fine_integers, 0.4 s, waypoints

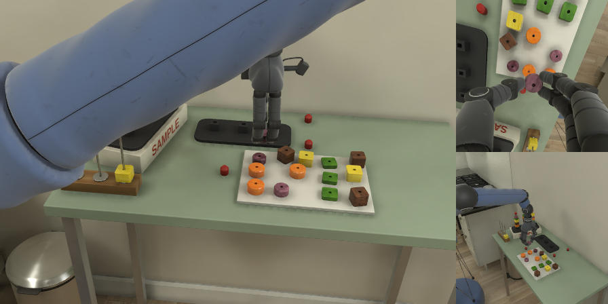R 562 -636 132, -1 0 -100, -100 -6 1, 21, tips 0 -22 176, 15 21 178, -15 21 178. Base. Camera -336 -565 674, 83 0 -56, 1 -100 1
56238,-63601,13191,22828,-21435,-138,2113,0,-2226,17631,1517,2141,17773,-1517,2135,17817,0,0,0

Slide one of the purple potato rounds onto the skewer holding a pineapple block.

55126,-53457,18164,22145,-22062,-256,549,0,-1221,17277,1517,1441,17573,-1517,1335,17617,1,-14,-3
